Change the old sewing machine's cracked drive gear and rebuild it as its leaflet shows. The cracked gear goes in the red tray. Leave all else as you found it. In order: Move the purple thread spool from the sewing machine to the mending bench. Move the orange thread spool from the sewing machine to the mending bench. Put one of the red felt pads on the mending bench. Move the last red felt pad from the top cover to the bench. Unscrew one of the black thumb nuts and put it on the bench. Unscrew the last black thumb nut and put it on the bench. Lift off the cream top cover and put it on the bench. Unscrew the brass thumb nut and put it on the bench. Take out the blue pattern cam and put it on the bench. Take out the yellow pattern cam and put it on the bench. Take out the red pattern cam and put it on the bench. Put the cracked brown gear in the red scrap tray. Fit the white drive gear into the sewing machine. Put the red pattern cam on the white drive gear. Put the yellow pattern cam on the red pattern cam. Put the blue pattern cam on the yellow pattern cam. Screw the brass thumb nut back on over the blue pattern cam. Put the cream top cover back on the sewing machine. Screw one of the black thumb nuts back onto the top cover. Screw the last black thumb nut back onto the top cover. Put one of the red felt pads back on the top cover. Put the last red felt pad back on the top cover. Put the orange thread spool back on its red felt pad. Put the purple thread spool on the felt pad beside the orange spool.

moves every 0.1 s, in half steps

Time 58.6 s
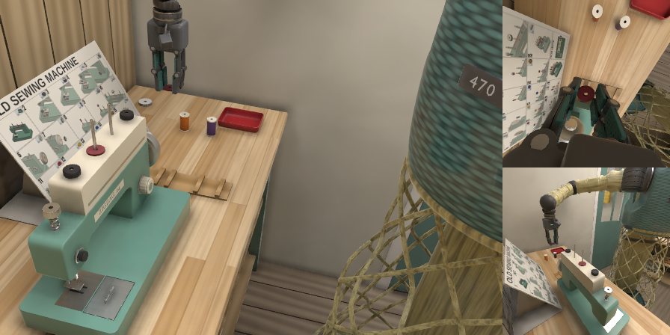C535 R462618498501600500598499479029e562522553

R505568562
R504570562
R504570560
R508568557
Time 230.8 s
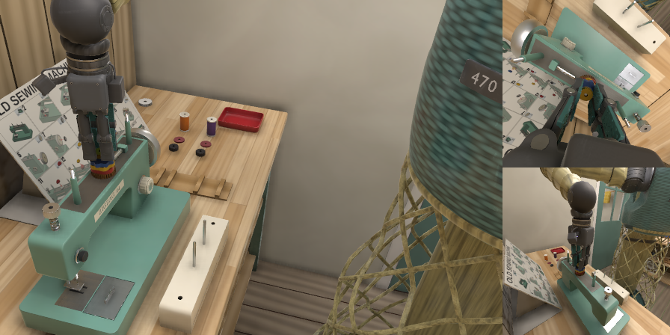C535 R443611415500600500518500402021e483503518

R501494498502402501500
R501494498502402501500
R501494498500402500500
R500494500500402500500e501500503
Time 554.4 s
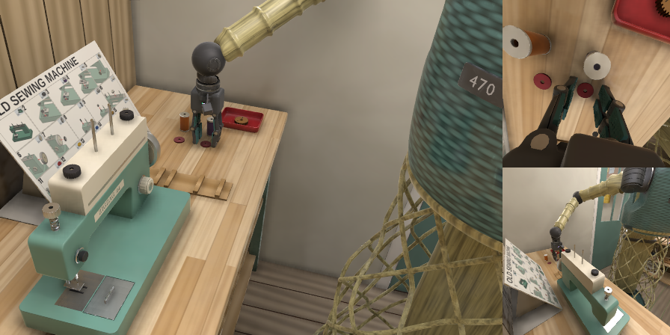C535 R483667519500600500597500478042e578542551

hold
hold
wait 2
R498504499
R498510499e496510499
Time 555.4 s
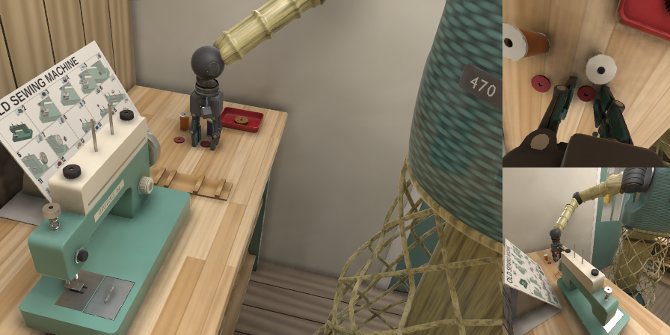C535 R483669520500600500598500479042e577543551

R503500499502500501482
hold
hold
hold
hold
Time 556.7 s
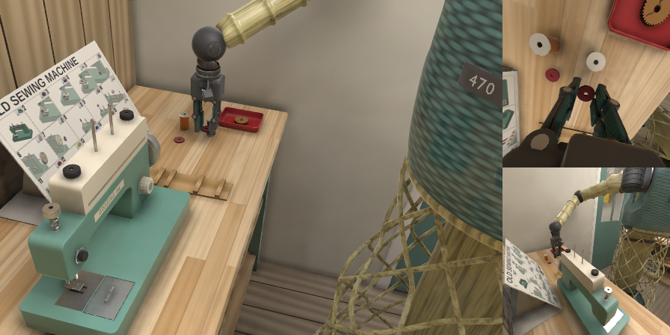C535 R483655520500600500598500479029e582539551

R497444492
R494444487
R491444479
R485440466e497494501
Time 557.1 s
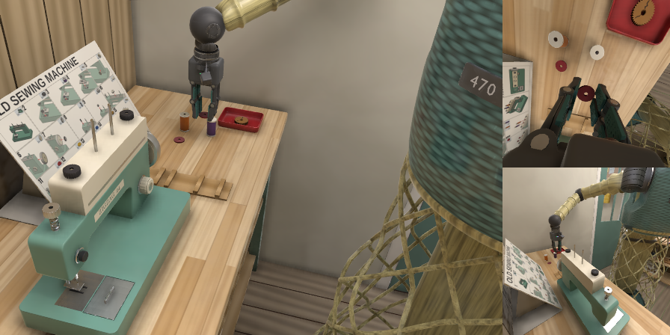C535 R481642516500600501598501479029e585535552

R476438456
R471432448
R471428443498500499500
R473424442
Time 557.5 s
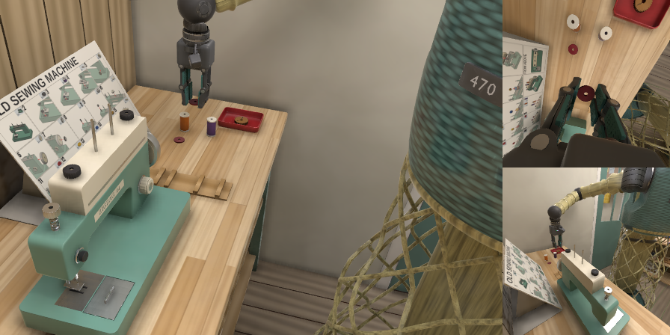C535 R475627505500600500598500478029e581533552

R475422443
R474422440
R471422437
R470426439
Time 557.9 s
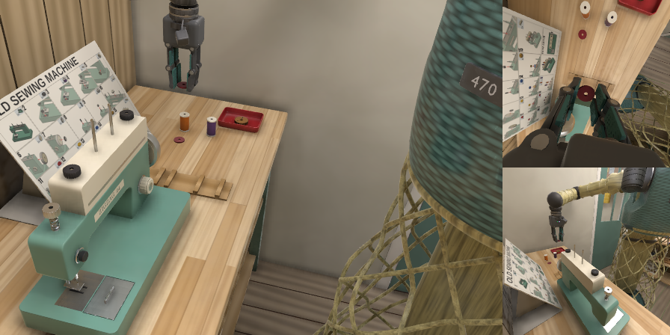C535 R470610492499600500598501478029e573532553

R472430441
R470430439
R466430433
R465436426
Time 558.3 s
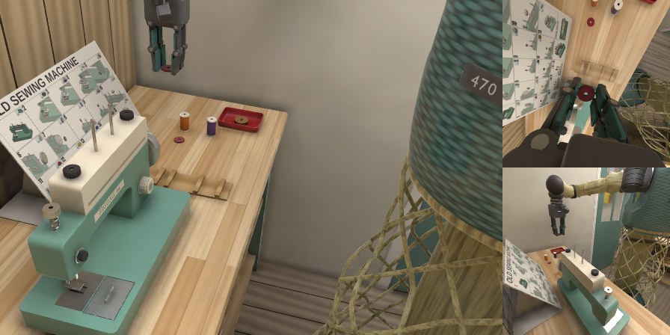C535 R463594478500600500598500478029e560531552

R467446420
R467458416
R467472414
R470486408
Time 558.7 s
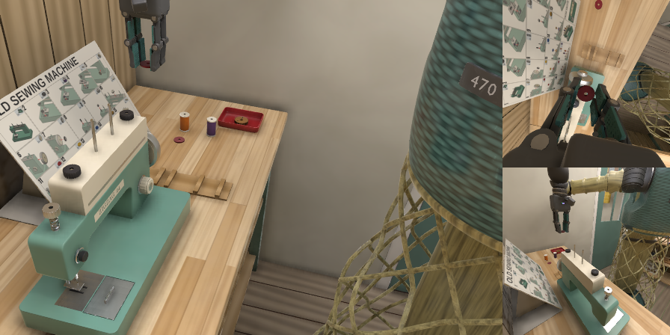C535 R456586459500600500598500478029e539527549

R472494403
R472498401
R474500402
R475498404
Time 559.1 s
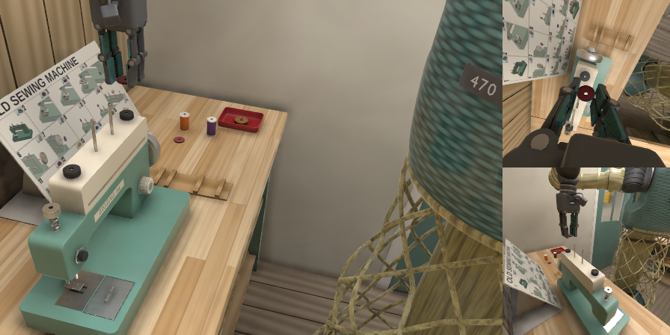C535 R450586437500600501598500478029e515521541

R475498406
R474498412
R478500420
R483500433
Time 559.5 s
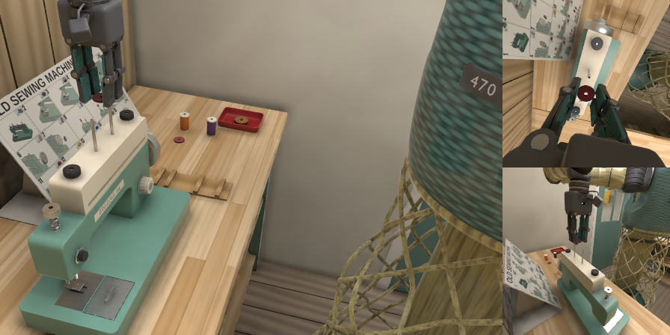C535 R445586419500600500598500479029e495514529

R488502448
R491504464
R494508476
R498514488
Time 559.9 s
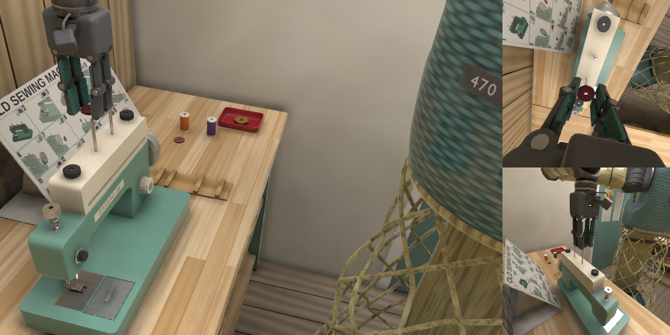C535 R443588412500600500598500478029e487511522

R499516497
R500508500
hold
hold
R500500500
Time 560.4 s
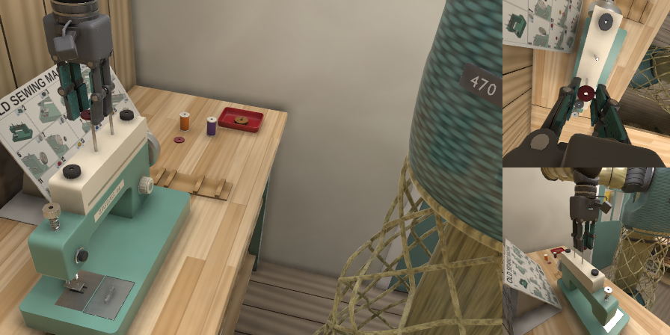C535 R443590412500600500598500478029e487512522

R502504501
R502504501
R500504500
hold
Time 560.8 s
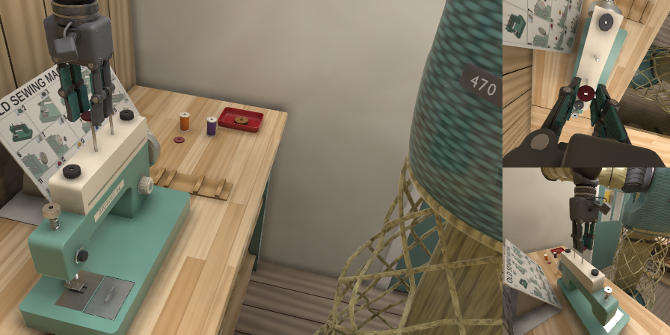C535 R443591412500600500598500478029e487512522

hold
hold
R503500499
R501502498
R501504498
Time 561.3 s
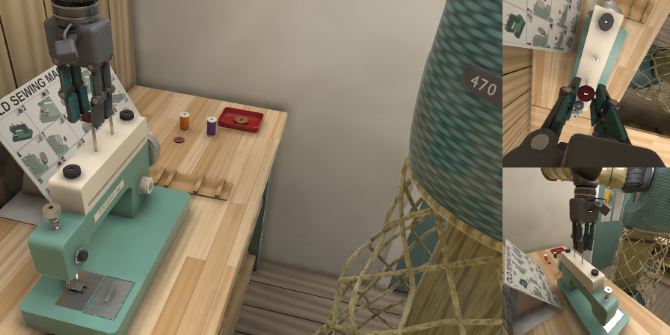C535 R443591412500600500598500478029e487512522

R501504498
R501504498
R500506500
R500506500
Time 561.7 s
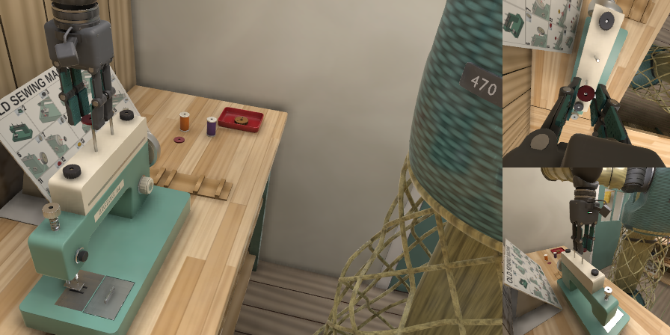C535 R443592412500600500598500478029e486512522

R500506500
hold
hold
hold
R500506500
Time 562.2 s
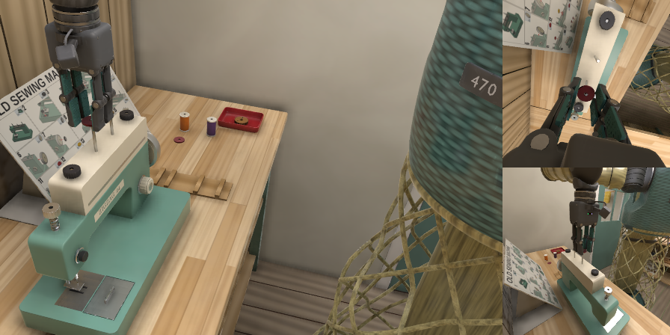C535 R443593412500600500598500478029e486512522

R500510500
R500514500
R501514498
R501516498
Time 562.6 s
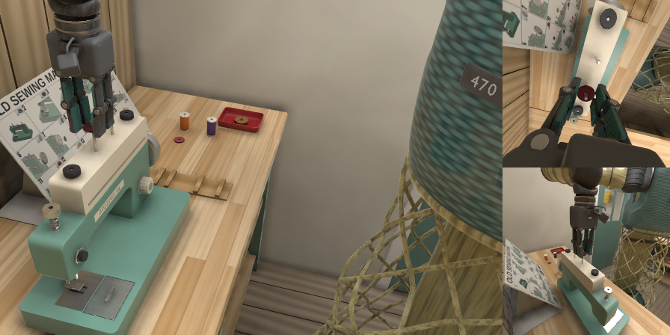C535 R443596412500600500598500478029e486513521

R501520498
R501522498
R503520499
R503522499
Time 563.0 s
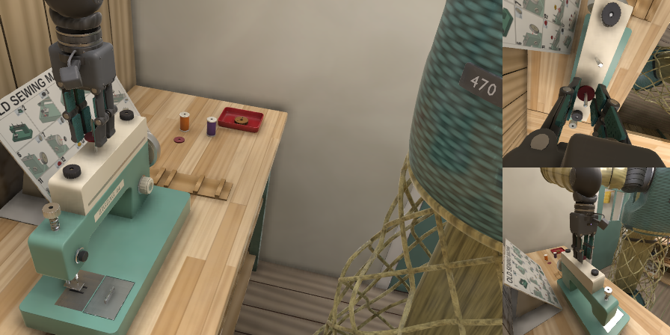C535 R443601412500600500598500478029e485513521

R503522499
R503522499
R503520499
R500518500
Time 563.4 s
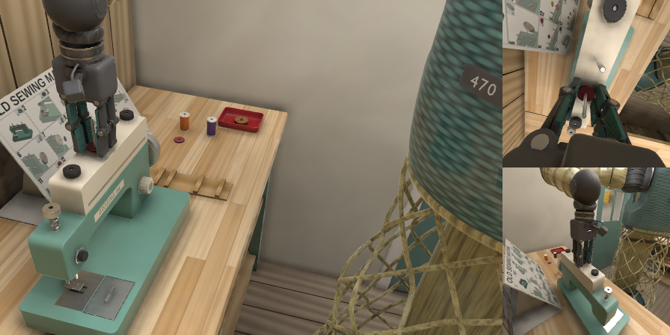C535 R443606412500600500598500478029e484514520

R500514500
R502508501
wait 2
R503500499
R503498499500500500515
R501498498500500500513
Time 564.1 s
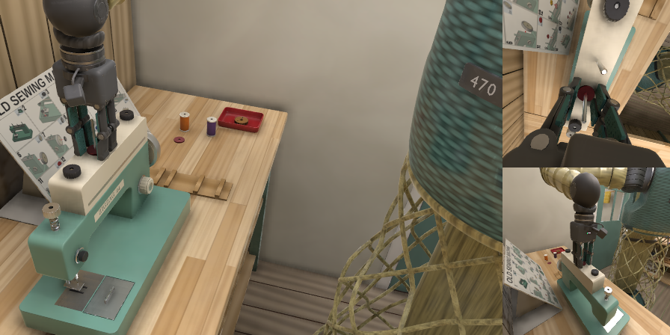C535 R443607412500600500598500479029e484514519

hold
hold
hold
R502500501
hold
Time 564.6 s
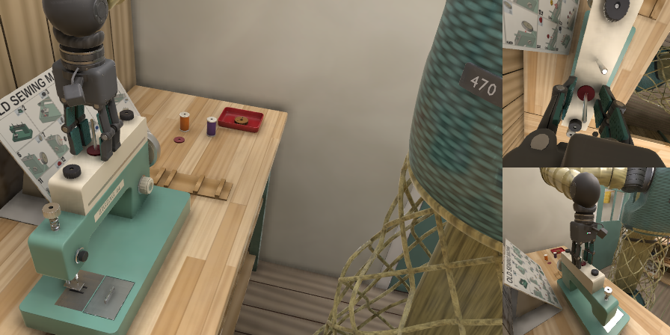C535 R443607412500600500598500479042e484514519

hold
hold
hold
R501482498
R500464500
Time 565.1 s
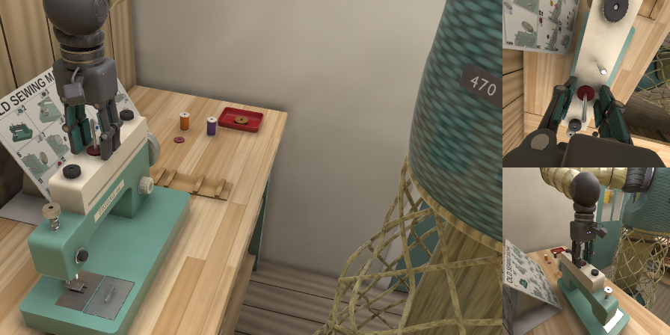C535 R443606412500600500598500479042e484514520

R500450500
R503440499
R503436499
R502438505
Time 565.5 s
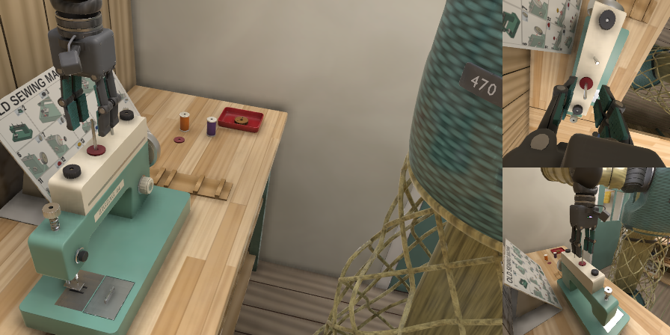C535 R443593412500600500598500479042e487512522

R509454527
R515470553
R522484575
R525494589
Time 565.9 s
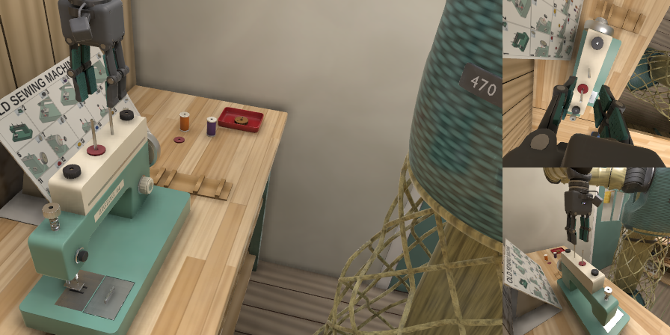C535 R446586423500600500598500478042e498515531

R526498592
R526498592e596530551
R527500590
R528502593
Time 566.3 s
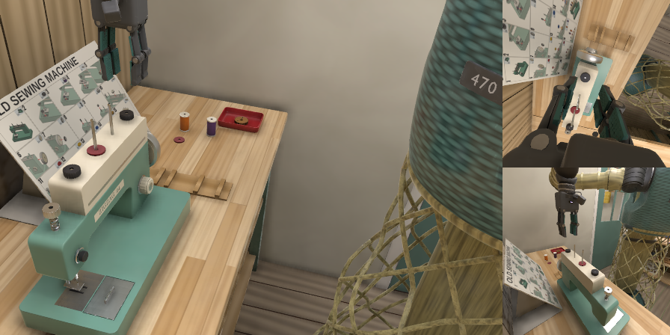C535 R451586444500600499598500479042e520522543

R530502593
R530506593
R526516592
R525528589e590516518
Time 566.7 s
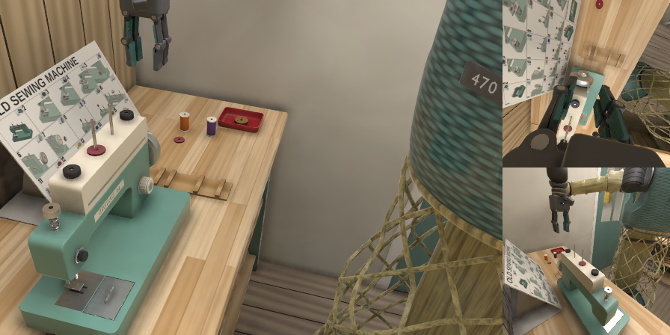C535 R457587465500600499598500479042e543530550

R521540583
R516550579
R510560573
R510566566
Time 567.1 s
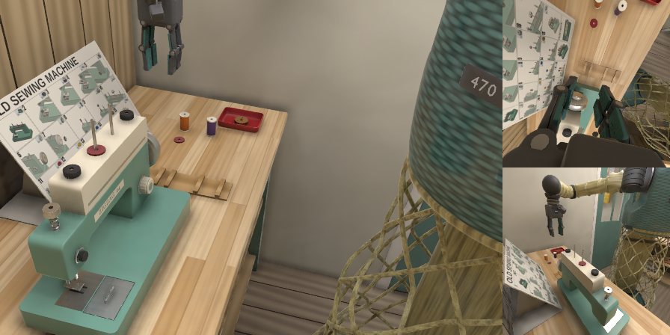C535 R461599483500600499598500479042e559532552

R507570563
R505572562
R507574565
R508574566
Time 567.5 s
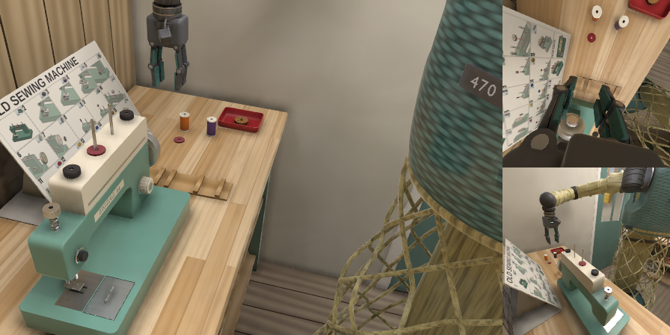C535 R462615498500600500598499479042e566533553

R508574566
R507574563
R504574562
R502570559
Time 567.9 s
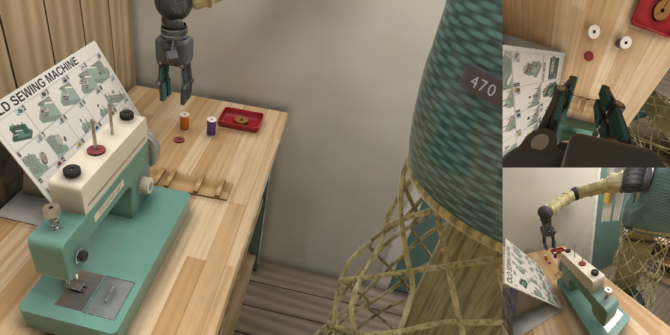C535 R463632512500600499598499479042e569534553

R503566553
R503562542
R502556527
R505554515
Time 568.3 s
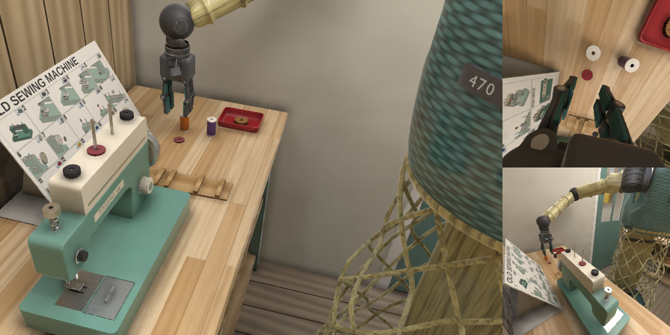C535 R463647522500600499598500479042e567535552

R506552507
R505550498
R504548495
R504546495e474514496
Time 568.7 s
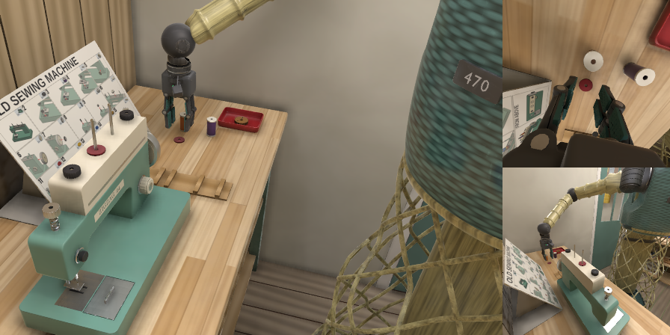C535 R464659524500600500598500478042e562536552

R502538494
R500528494
R502514494
hold
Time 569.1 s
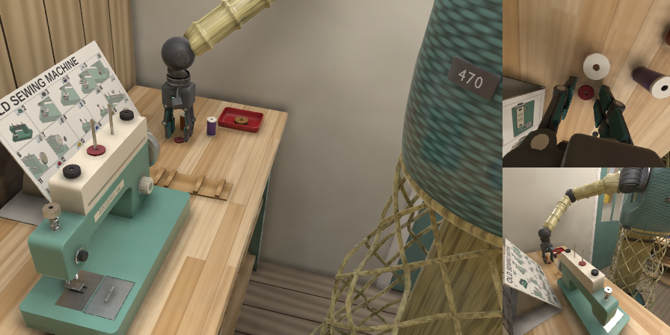C535 R463667524500600500598500478042e559538551

hold
hold
hold
R503498493
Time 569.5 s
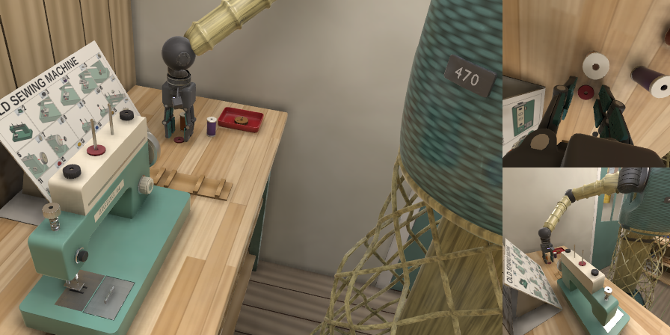C535 R463666524500600500598500479042e560537551

R504498491
hold
R504500495
hold
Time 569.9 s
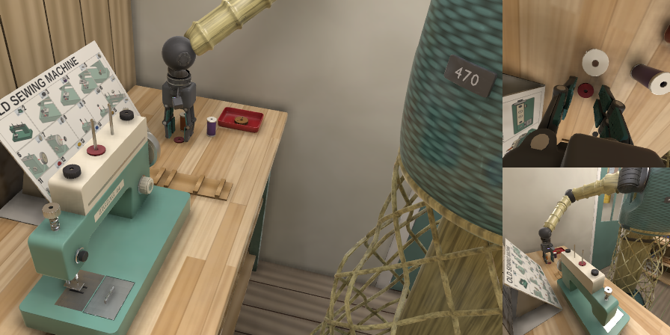C535 R464666523500600500598500479042e560537551

hold
Re486514497
Re500532494
Re514548491
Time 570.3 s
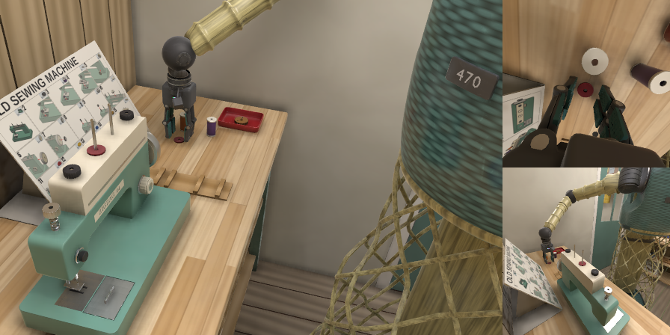C535 R464666523500600500598500478042e562540551

Re518556488
Re520560487
Re521560485
Re522562483
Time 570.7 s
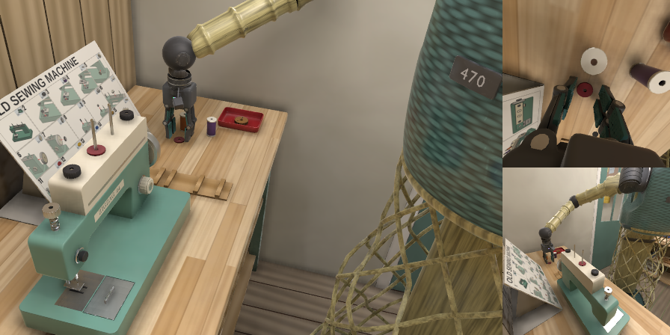C535 R464666523500600500598500479042e569551549

Re521564480
Re520564478
Re518562475
Re517564472
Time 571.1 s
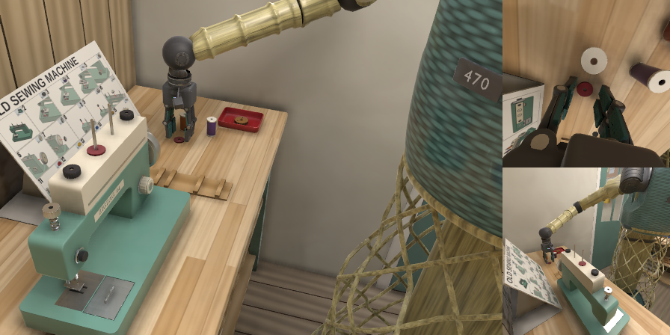C535 R464665523500600500598500479042e575564544

Re518564471
Re516562470
Re512550475
hold
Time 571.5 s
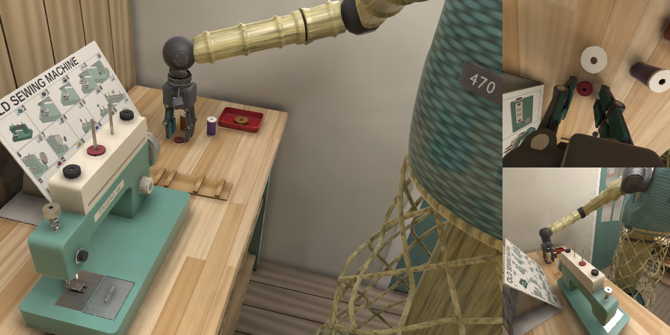C535 R464666522500600500598500479042e580577538

hold
R497508501
R497512501
R500510500
